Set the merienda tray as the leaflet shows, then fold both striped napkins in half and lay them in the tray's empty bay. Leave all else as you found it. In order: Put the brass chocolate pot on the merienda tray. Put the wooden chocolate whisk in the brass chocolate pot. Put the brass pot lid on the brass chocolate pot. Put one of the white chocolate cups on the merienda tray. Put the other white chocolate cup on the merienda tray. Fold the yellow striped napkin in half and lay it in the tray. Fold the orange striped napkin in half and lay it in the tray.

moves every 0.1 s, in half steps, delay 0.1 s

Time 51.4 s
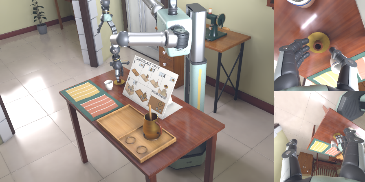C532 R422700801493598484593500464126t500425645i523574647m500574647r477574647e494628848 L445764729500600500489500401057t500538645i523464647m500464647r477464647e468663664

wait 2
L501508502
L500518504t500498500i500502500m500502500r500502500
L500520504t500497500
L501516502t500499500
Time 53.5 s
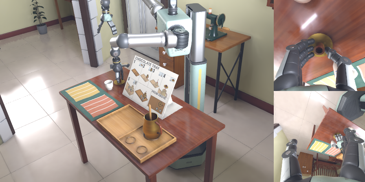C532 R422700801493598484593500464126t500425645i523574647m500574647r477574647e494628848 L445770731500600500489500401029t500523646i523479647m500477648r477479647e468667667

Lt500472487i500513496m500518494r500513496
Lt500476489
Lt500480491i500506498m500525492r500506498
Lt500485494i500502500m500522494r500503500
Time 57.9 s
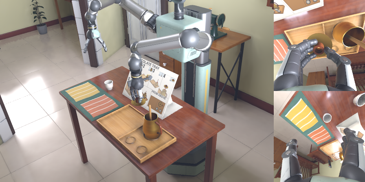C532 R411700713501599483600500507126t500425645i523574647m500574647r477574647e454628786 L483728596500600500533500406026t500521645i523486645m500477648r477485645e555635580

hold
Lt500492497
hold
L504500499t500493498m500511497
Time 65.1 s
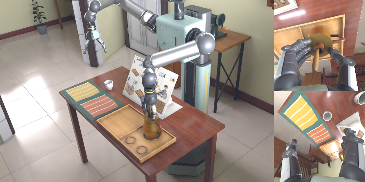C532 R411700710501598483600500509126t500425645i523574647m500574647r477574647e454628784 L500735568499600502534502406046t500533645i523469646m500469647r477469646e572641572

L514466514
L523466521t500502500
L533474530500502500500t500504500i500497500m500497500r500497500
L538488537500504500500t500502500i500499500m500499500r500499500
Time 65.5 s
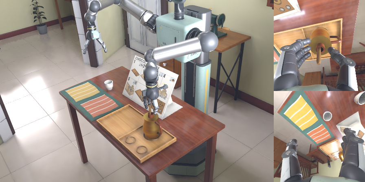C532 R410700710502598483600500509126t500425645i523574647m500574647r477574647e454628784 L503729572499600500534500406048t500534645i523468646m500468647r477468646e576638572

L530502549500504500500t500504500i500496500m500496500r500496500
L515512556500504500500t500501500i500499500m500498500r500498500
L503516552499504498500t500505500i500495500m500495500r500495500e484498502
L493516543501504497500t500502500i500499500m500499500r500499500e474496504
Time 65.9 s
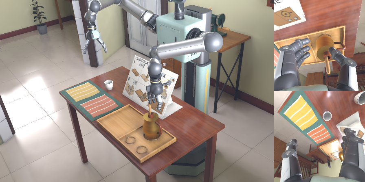C532 R411700710501598483600500509126t500425645i523574647m500574647r477574647e453628784 L509730582499600500531500405054t500536645i523465646m500465646r477465646e581638572

L489516537502504499500t500505500i500496500m500496500r500496500e474500504
L488516535t500502500i500499500m500499500r500499500
L486518536500504500500t500504500i500495500m500495500r500496500
L481520540t500501500i500498500m500498500r500498500
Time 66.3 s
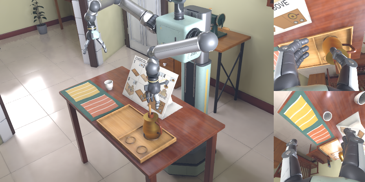C532 R410700710501598483600500509126t500425645i523574647m500574647r477574647e454628784 L506734590500600500528500404060t500540645i523462646m500462646r477462646e575638572

L478520543500504500500t500504500i500495500m500496500r500495500
L474522544501504502500t500502500i500499500m500499500r500498500
L472524545501504502500t500505500i500496500m500496500r500496500
L472524545500504500500t500502500i500499500m500498500r500499500e446504515
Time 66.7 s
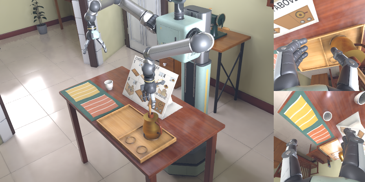C532 R410700710501598483600500509126t500425645i523574647m500574647r477574647e454628784 L501738598500600500526500403066t500542645i523459646m500459647r477459646e567639574

L477520539500504500500t500505500i500496500m500495500r500496500
L482516531t500507500i500493500m500493500r500493500
L491508516t500509500i500491500m500491500r500491500
hold
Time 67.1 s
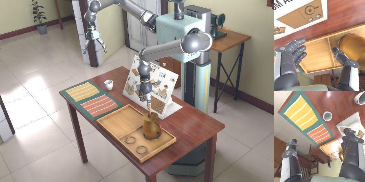C532 R410700710502598483600500509126t500425645i523574647m500574647r477574647e454628784 L495743608500600500523500403078t500548645i523453647m500453647r477453646e557641577

hold
Lm500499500
hold
hold
B500499496
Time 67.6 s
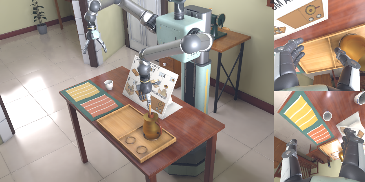C532 R411700710501598482600500509126t500425645i523574647m500574647r477574647e454628784 L495743608500600500523500403087t500553645i523448646m500448647r477448646e556641577

B499496486
B499492471
B498489457
B497486446
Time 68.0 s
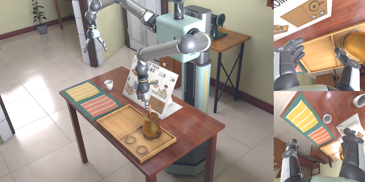C532 R410700718501599483600500505126t500425645i523574647m500574647r477574647e456628791 L490744612500600501519501402087t500553645i523448646m500448647r477448646e549641579

B496483437
B496482432
B496482429
B497483432
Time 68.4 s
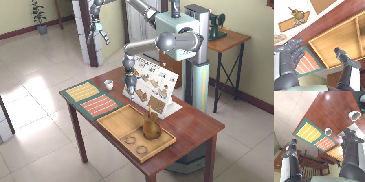C532 R412700755497598483599500486126t500425645i523574647m500574647r477574647e471628817 L470743636500600500500500400087t500553645i523448646m500448647r477448646e523641591

B497484438
B497486447
B498489457
B499493473
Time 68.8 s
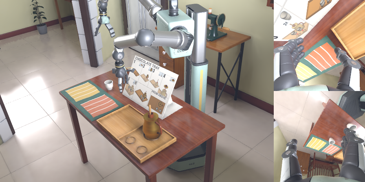C532 R419700788494598483595500469126t500425645i523574647m500574647r477574647e490628841 L456743660500600500483500402087t500553645i523448646m500448647r477448646e498641609

B499497487
hold
hold
hold
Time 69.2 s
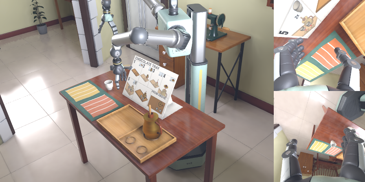C532 R424700800493598484593500462126t500425645i523574647m500574647r477574647e496628846 L452743670500600500476500403087t500553645i523448646m500448647r477448646e492641614

hold
hold
hold
hold
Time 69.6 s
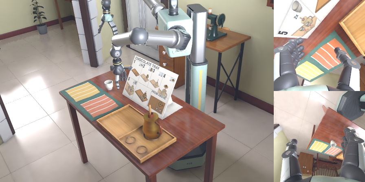C532 R424700800493598484593500462126t500425645i523574647m500574647r477574647e496628846 L452743670500600500476500403087t500553645i523448646m500448647r477448646e492641614

hold
L501484504
L499468513
L497464542
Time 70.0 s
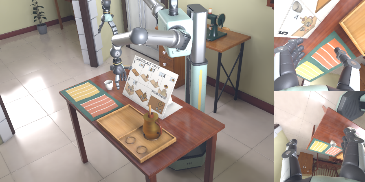C532 R424700800493598484593500463126t500425645i523574647m500574647r477574647e496628846 L452742670500600500476500403087t500553645i523448646m500448647r477448646e492640615

L491468570500502500500
L487478589500504500500
L486490596500506500500e456492579
L487498599500506500500e456496586
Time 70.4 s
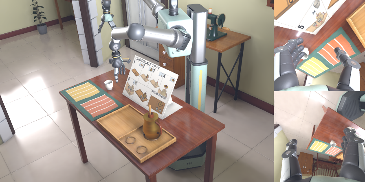C532 R424700800493598484593500463126t500425645i523574647m500574647r477574647e496628846 L450736684500600500474500403087t500553645i523448646m500448647r477448646e487637624

L488500597e462502584
L493504597503504501500e466508584
L497506596503506501500
L508514593501506502500
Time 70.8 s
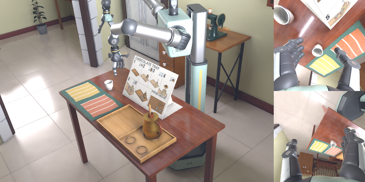C532 R424700800493598484593500463126t500425645i523574647m500574647r477574647e496628846 L448736704500600500472500404087t500553645i523448646m500448647r477448646e478637643

L524522589
L543530582500504500500
L558536567500506500500
L571540550501506502500e490522540
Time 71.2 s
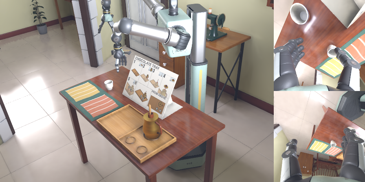C532 R424700800493598484593500463126t500425645i523574647m500574647r477574647e496628846 L453742726500600499467500405087t500553645i523448646m500448647r477448646e473641660

L580544533503504501500e492524533
L583542521502504499500
L581540516502504499500
L562532510500504500500
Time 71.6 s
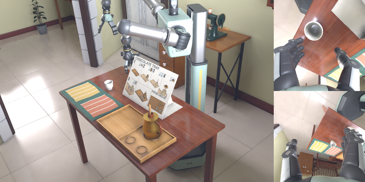C532 R424700800493598484593500463126t500425645i523574647m500574647r477574647e496628846 L469751735500600500464500407087t500553645i523448646m500448647r477448646e471646668

L541520506
L522508500
L508502499
hold
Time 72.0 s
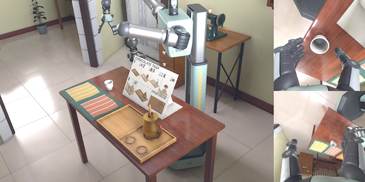C532 R424700800493598484593500463126t500425645i523574647m500574647r477574647e496628846 L479756737500600500462500407087t500553645i523448646m500448647r477448646e470650671

hold
L502510499t500499500i500501500m500501500r500501500
L501522497t500498500i500502500m500502500r500502500
L499532498t500496500
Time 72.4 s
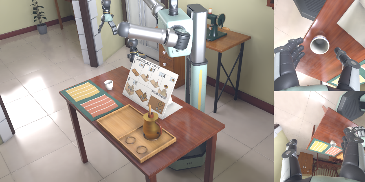C532 R424700800493598484593500463126t500425645i523574647m500574647r477574647e496628846 L479757737500600500462500407087t500553645i523448646m500448647r477448646e470651671

L497536499t500492500i500504500m500503500r500504500
L499532498t500501500i500501500m500501500r500501500e497516510
L501522497t500495500i500504500m500504500r500504500
L502510499t500502499i500499500m500501500r500500501
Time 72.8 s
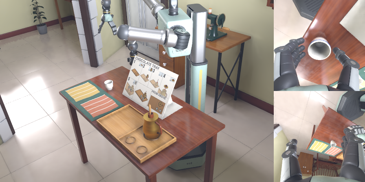C532 R424700800493598484593500463126t500425645i523574647m500574647r477574647e496628846 L478764737500600500462500407080t500549645i523451646m500450647r477451646e469655673

Li500499500
Lm500499500r500499500
Lt500501500
Lt500498500i500502500m500502500
Lt500495500i500506500m500506500r500504500
Lt500491500i500509500m500509500r500507500
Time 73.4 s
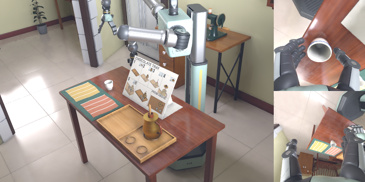C532 R424700800493598484593500463126t500425645i523574647m500574647r477574647e496628846 L478766737500600500462500407079t500549645i523452646m500453647r477452647e469656673

Lt500489500i500511500m500511500r500510500
Li500511500m500511500r500511500
Lt500492500i500506500m500505500r500511500
Lt500496500i500505500m500505500r500505500
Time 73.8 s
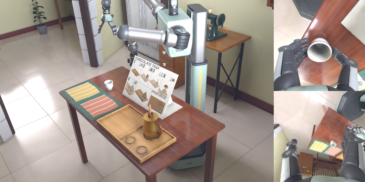C532 R424700800493598484593500463126t500425645i523574647m500574647r477574647e496628846 L478766737500600500462500407058t500540645i523464646m500464647r477463647e469656673

Lt500501500i500504500m500499500r500505500
Lt500489498i500506499m500507499r500505499
Lt500475494i500511498m500514498r500511498
Lt500466489i500515496m500520495r500515496
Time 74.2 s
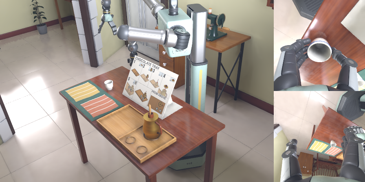C532 R424700800493598484593500463126t500425645i523574647m500574647r477574647e496628846 L478766737500600500462500407056t500537644i523470646m500464647r477469646e469656673

Lt500470490i500512497m500521495
Lt500471491i500513497m500524495r500515497
Lt500475493i500512498m500523496r500513498
Lt500476494i500511498m500522496r500512498
L501496497t500479495i500509499m500520497r500510498
L501478497t500479495
L502456499t500480496i500508499m500518497r500509498
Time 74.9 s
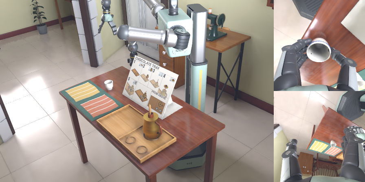C532 R424700800493598484593500463126t500425645i523574647m500574647r477574647e496628846 L478766737500600500462500407054t500535644i523472646m500464647r477471646e469656673

L502430499t500481496i500507498r500508498
L502408499t500482496m500517497
L498396494i500506498r500507498
L492394486m500516497e523434470
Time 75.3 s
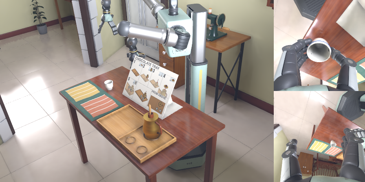C532 R424700800493598484593500463126t500425645i523574647m500574647r477574647e496628846 L478752737500600500462500407054t500535645i523472646m500464647r477471646e471647670

L483400472t500483497e526436458
L473408459e527446449
L461424444t500482496i500506499r500507499e525458439
L450440432e526466434
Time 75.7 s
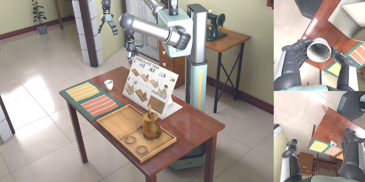C532 R424700800493598484593500463126t500425645i523574647m500574647r477574647e496628846 L474730731500600500462500407054t500536645i523472646m500464647r477471646e477634660

L444458423500500500500
L443474419e527478442
L444482412e533474446
L450488410e529484448
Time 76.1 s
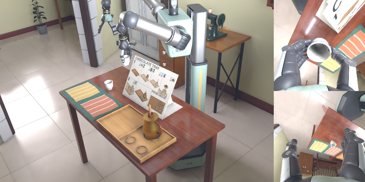C532 R424700800493598484593500463126t500425645i523574647m500574647r477574647e496628846 L463721717500600500462500407054t500536645i523472646m500464647r477471646e483627645

L456496403e523498444
L466502402e522506442
L475506396e527508438
L485510396e529510437
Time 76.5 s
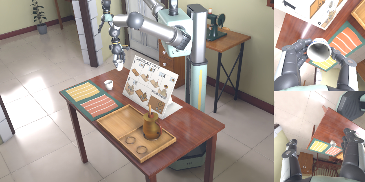C532 R424700800493598484593500463126t500425645i523574647m500574647r477574647e496628846 L451719695500600500462500407054t500536645i523472646m500464647r477471646e489626632

L495516394e533514436
L506520395e537518434
L514524398e539520435
L518526397e543520438
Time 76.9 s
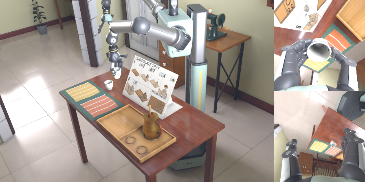C532 R424700800493598484593500463126t500425645i523574647m500574647r477574647e496628846 L448723672500600500462500407054t500536645i523472646m500464647r477471646e497629618

L519526400e543530438
L520526398
L520528398
L518526398
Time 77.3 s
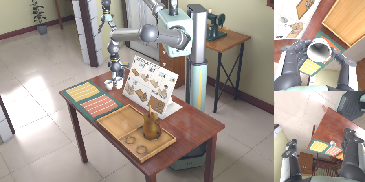C532 R424700800493598484593500463126t500425645i523574647m500574647r477574647e496628846 L452729649500600500462500407054t500536645i523472646m500464647r477471646e507635603

L519526400
L521526400e546522465
L520526398
L519526400
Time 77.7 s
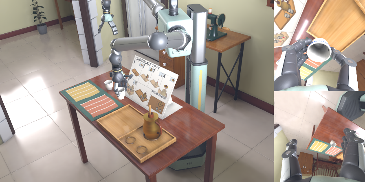C532 R424700800493598484593500463126t500425645i523574647m500574647r477574647e496628846 L455735627500600500462500407054t500536645i523472646m500464647r477471646e518642593

L519526400
L519526400
L520526402
L521526400498500501500e527540481
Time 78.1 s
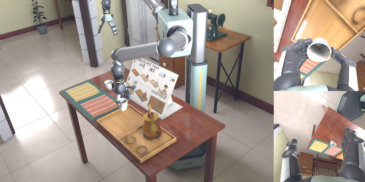C532 R424700800493598484593500463126t500425645i523574647m500574647r477574647e496628846 L458741604500600501462501407054t500536645i523472646m500464647r477471646e528649587

L521526400e522536485
L521526400
L519526400e506526493
L519526400e500526496
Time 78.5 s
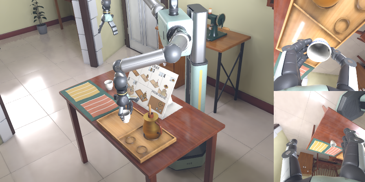C532 R424700800493598484593500463126t500425645i523574647m500574647r477574647e496628846 L461746585500600501462501407054t500536645i523472646m500464647r477471646e533656584

L519528407e495526498
L517528416496500501500
L514528441
L507522469
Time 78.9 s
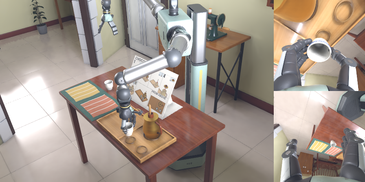C532 R424700800493598484593500463126t500425645i523574647m500574647r477574647e496628846 L465754561500600501462501407054t500536645i523472646m500464647r477471646e533661583

L503510490
L502500499
hold
hold
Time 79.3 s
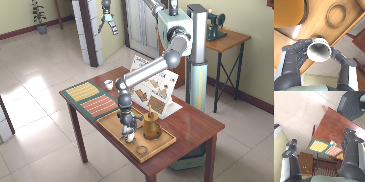C532 R424700800493598484593500463126t500425645i523574647m500574647r477574647e496628846 L466757557500600500462500407054t500536645i523472646m500464647r477471646e532663583

hold
hold
L501496504
hold
L501498504
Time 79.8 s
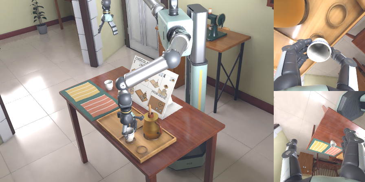C532 R424700800493598484593500463126t500425645i523574647m500574647r477574647e496628846 L466757557500600500462500407054t500536645i523472646m500464647r477471646e532663583

hold
hold
L505504507504500499500
L508512510506500498500
L507514506
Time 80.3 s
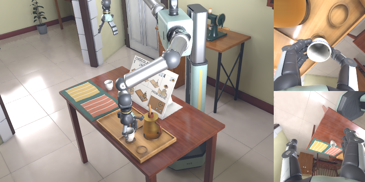C532 R424700800493598484593500463126t500425645i523574647m500574647r477574647e496628846 L466759558501600502462502407054t500536645i523472646m500464647r477471646e531663583

L503514503
L503514503
L503510503e496516500
L503504501
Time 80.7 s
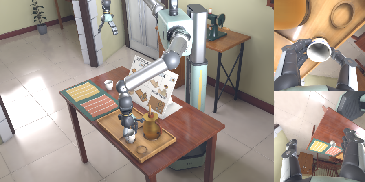C532 R424700800493598484593500463126t500425645i523574647m500574647r477574647e496628846 L466762559501600502462503408054t500536645i523472646m500464647r477471646e531664583

hold
hold
hold
L502498499
hold
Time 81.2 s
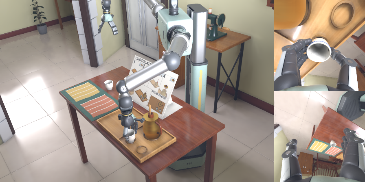C532 R424700800493598484593500463126t500425645i523574647m500574647r477574647e496628846 L466762559501600502462503407054t500535645i523472646m500464647r477471646e531666583

L501500502
hold
L503498501
hold
hold
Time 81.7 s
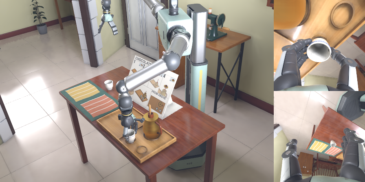C532 R424700800493598484593500463126t500425645i523574647m500574647r477574647e496628846 L466762558501600503462503407054t500535645i523472646m500464647r477471646e531666583

hold
Lt500484497i500505499m500515497r500506499
Lt500492499i500502500m500507499r500503500
Lt500501500i500500501m500500501r500501500
Li500499500m500499500r500499500
hold
Lt500501500i500499500m500499500r500499500
Li500498500m500499500r500498500
Lt500505500i500493500m500495500r500494500
Lt500509500i500488500m500492500r500486500
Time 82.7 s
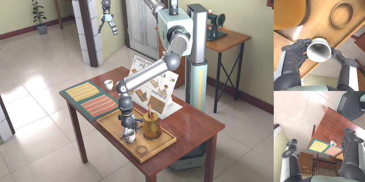C532 R424700800493598484593500463126t500425645i523574647m500574647r477574647e496628846 L466762558501600503462503407059t500538645i523469646m500461647r477468647e531666583

Lt500510500i500486500m500491499r500486500
Lt500507500m500494499
Lm500498500r500496500
Lt500501500m500501500
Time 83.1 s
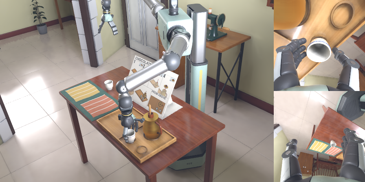C532 R424700800493598484593500463126t500425645i523574647m500574647r477574647e496628846 L466762558501600503462503407076t500546645i523456647m500453647r477455647e531666583

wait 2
L501484504
L501466508498500501500
L495446526
L490434547497502503500t500501500i500499500r500499500
